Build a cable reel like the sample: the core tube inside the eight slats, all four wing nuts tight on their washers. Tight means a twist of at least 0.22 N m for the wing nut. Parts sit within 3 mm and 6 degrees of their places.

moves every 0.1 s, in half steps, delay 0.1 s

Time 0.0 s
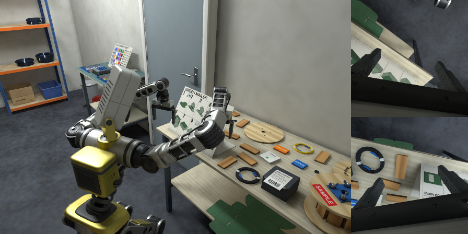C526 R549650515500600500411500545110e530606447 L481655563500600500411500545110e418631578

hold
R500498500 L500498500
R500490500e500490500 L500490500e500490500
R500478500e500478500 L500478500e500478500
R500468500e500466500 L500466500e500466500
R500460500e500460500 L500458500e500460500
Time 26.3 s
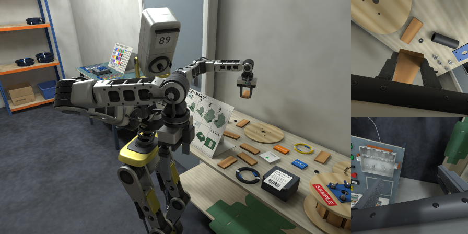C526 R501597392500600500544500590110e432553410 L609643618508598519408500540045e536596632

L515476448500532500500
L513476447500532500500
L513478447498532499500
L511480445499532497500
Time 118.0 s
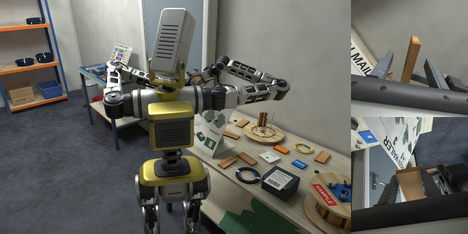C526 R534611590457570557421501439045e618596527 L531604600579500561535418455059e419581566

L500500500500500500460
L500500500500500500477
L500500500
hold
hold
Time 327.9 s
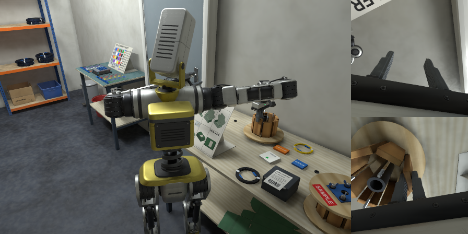C526 R620666579500600501420500440011e619589510 L531604600579500562449443564062e418620564

R502504504
R503506502
R503508502
R502508504
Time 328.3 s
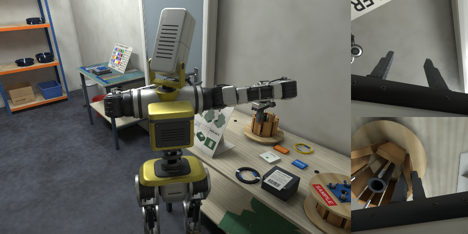C526 R620667580500600501420500440011e619590510 L531604600579500562449443564062e418620564

hold
hold
R501500498
hold
hold
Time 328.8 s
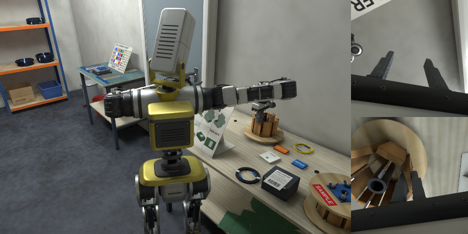C526 R620668580500600501420500440011e620590511 L531604600579500562449443564062e418620564

R500502500
hold
R500504500
R500506500
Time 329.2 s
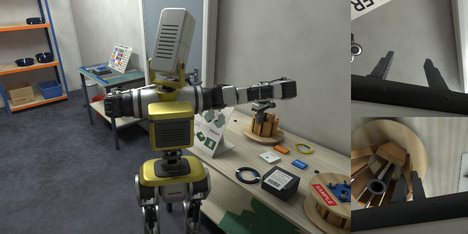C526 R621668580500600501420500440011e619590511 L531604600579500562449443564062e418620564

R500508500
R500508500
R500512500
R500514500
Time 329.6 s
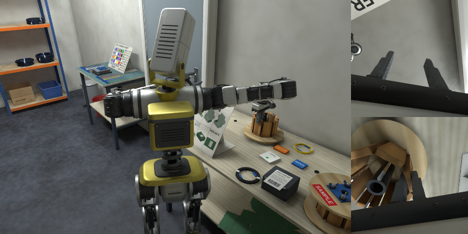C526 R621668580500600501420500440011e620590511 L531603600579500562449443564062e418620564

R500514500
R500506500
hold
R500508500
hold
hold
R500506500
hold
R500504500
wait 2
R498504499499500502517
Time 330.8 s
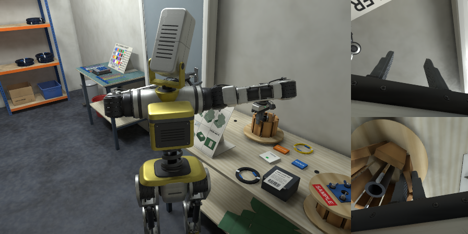C526 R621670580500600501420500440011e620590512 L531604600579500562449443564062e418620564

hold
hold
hold
hold
hold
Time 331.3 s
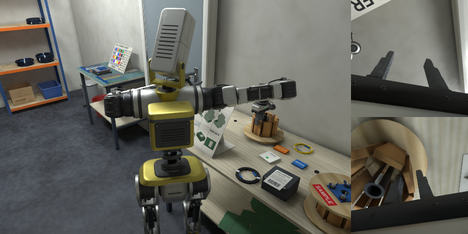C526 R620670580499600500420499440028e620591512 L531604600579500562449443564062e418620564

R500492500
R499482502
R499470502
R500460500501500498504
R501448498
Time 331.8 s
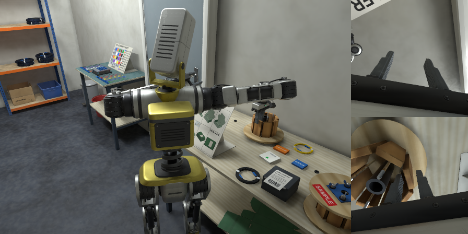C526 R620667580499600500420499440028e619590511 L531604600579500562449443564062e418620564

R505444496500498500507
R518454495501496503500e499500483
R534466491502496504517
R551480483504494505500
